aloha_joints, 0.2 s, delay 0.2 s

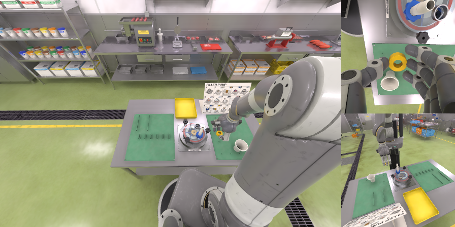R joints -31 14 -29 131 3 41 -42, 463 37 240, 5 2 -100, 91 41 5, 33, tips 0 -29 175, 30 21 177, 0 26 178, -30 21 177. Torso joints 906. Base. Camera 7 188 911, 55 25 -80, 41 -91 0
[-0.545, 0.244, -0.504, 2.278, 0.056, 0.709, -0.741, 0.21, 0.000, -0.029, 0.175, 0.030, 0.021, 0.177, 0.000, 0.026, 0.178, -0.030, 0.021, 0.177, 0.906, 0.000, 0.000, 0.000]

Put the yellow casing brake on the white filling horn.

[-0.673, 0.191, -0.477, 2.232, -0.054, 0.805, -0.561, 0.12, 0.000, -0.025, 0.174, 0.030, 0.021, 0.177, 0.000, 0.019, 0.176, -0.030, 0.021, 0.177, 0.906, 0.000, 0.000, 0.000]
